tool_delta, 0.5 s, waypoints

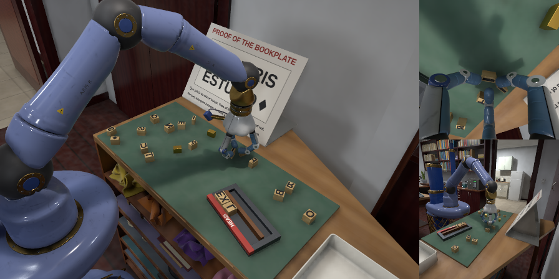R 100 607 705, 0 100 0, 71 0 71, 22, tips 0 -23 132, 15 13 132, -12 7 129. Base. Camera 642, 2 62 78, 100 -4 0

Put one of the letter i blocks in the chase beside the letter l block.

R459454460500500521485t500506497i496491497m501500500 B500500500
